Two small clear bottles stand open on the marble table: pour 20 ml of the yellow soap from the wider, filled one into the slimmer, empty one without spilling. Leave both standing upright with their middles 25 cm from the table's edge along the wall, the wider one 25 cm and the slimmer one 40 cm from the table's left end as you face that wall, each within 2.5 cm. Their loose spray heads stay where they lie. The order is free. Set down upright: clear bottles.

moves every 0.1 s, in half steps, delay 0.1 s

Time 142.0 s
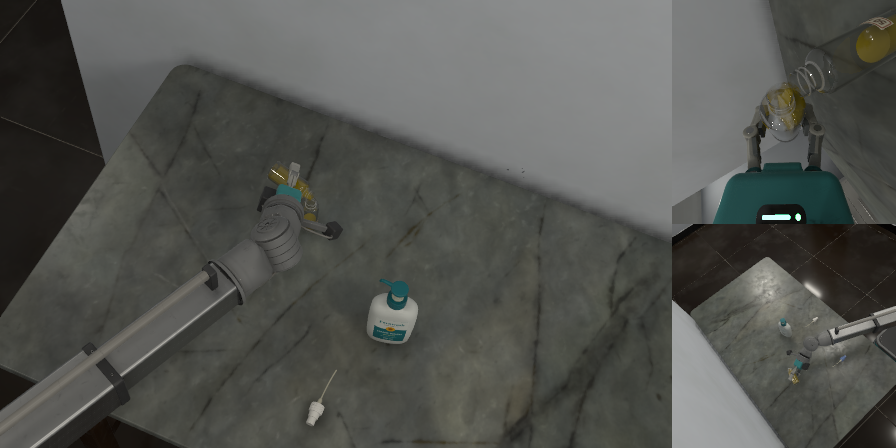C558 R500820469509540591469588465035e477800407

hold
hold
hold
hold
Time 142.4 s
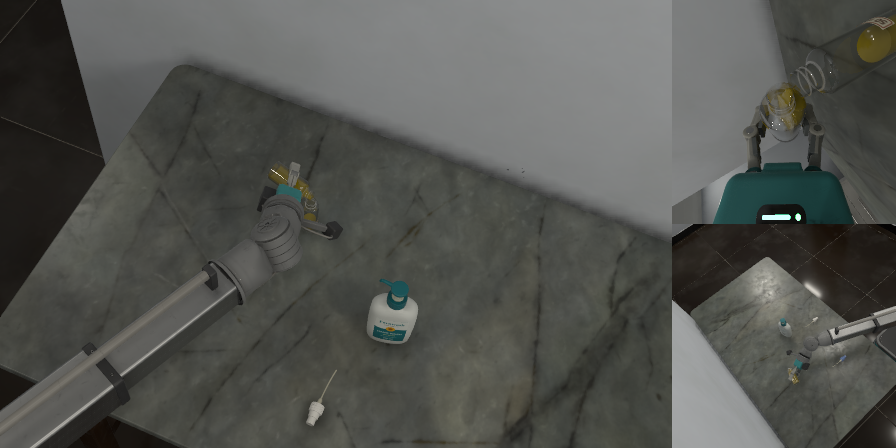C558 R500819469509540591469588465035e477800407

hold
hold
hold
hold
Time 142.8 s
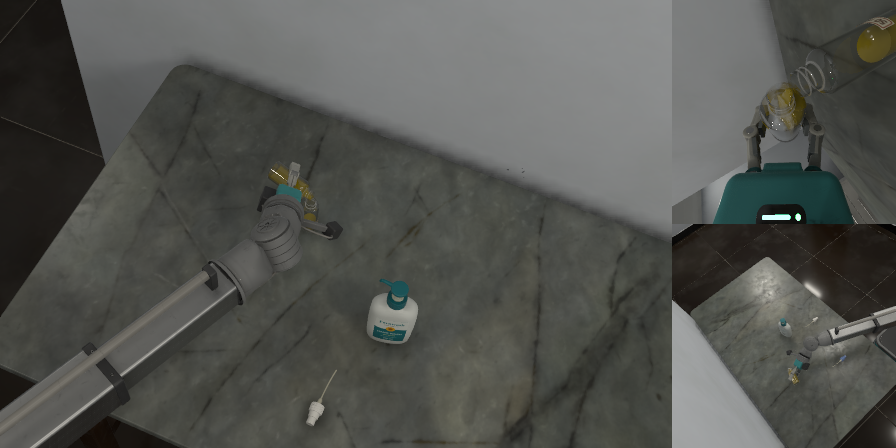C558 R500819469509540591469588465035e477800407

hold
hold
hold
hold
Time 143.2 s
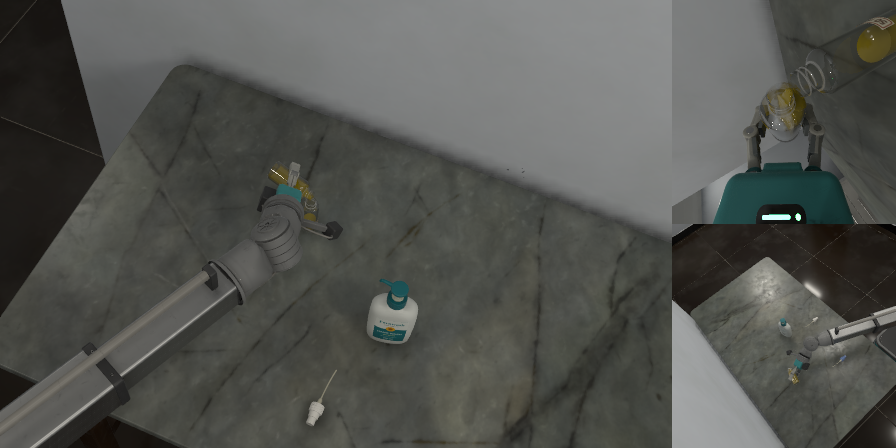C558 R500819469509540591469588465035e477800407

hold
hold
hold
hold
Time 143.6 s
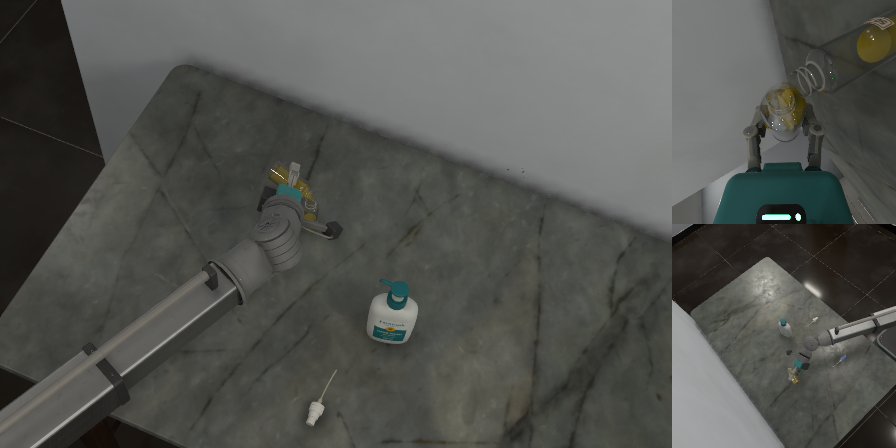C558 R500819469509540591469588465035e477800407

hold
hold
hold
hold
